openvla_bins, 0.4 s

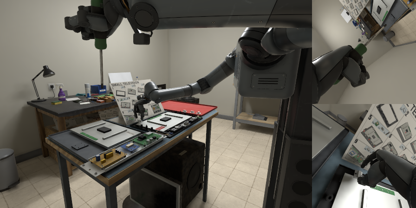R -107 84 1105, 0 97 23, -64 -18 74, 18, tips 17 22 124, 26 70 125, 6 44 75, -13 40 66. L -194 -165 369, -98 16 -8, 10 9 -99, 0, tips 23 -35 94, 25 -44 66, 6 -38 66, -13 -38 60. Base. Camera 370, -1 -98 -22

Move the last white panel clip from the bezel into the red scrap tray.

128 131 129 128 128 128 49 128 128 128 128 128 128 128 128 128 128 128 128 128 128 128 128 128 128 0 128 128 128 128 128 128 128 128 128 128 128 128 128 128 128
